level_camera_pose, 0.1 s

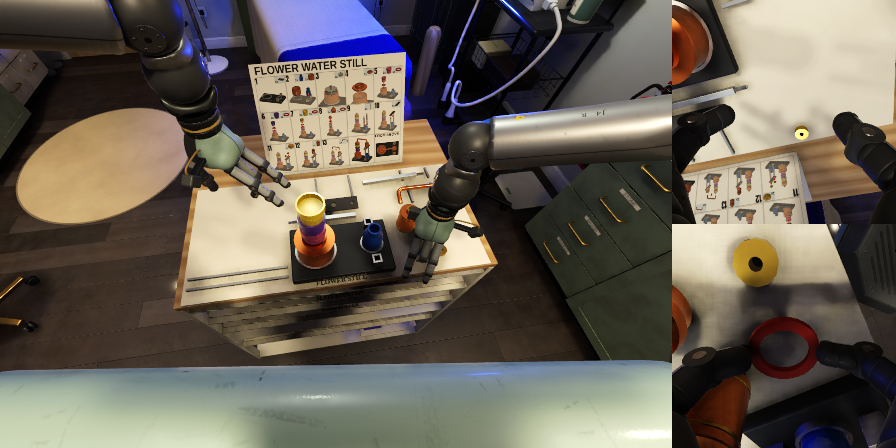R 212 616 331, 0 100 0, -31 0 -95, 40, tips 0 -30 129, 23 87 140, 0 28 130, -23 90 139. L -203 432 358, 0 100 -1, -98 1 19, 68, tips 0 44 143, 23 -103 129, 0 -42 145, -23 -102 129. Base. Head -1 57. Camera 1516, 0 84 54, 100 0 0
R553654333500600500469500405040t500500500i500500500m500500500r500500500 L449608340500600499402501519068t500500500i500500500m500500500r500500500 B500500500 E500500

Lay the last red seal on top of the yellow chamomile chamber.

R552640332500600500470500405025t500504499i500493504m500493497r500496503 L445613344500600500400500495068t500500501i500501501m500501500 E500499
